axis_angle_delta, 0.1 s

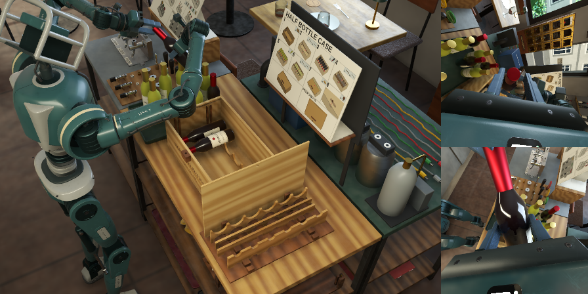R 534 24 409, -8 65 -75, 93 32 18, 57. L 487 102 485, 88 -16 -44, 29 -54 79, 40. Base. Camera -251 -1348 1483, 41 57 -72, 81 -59 0

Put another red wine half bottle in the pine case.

right position: 0.4 -2.5 -1.2; rotation: -0.79 -0.25 0.56 3.1; gripper: 4.7
left position: -0.8 0.0 -0.4; rotation: 0.91 0.40 -0.07 3.6; gripper: 5.3
base: 0.0 0.0 0.0
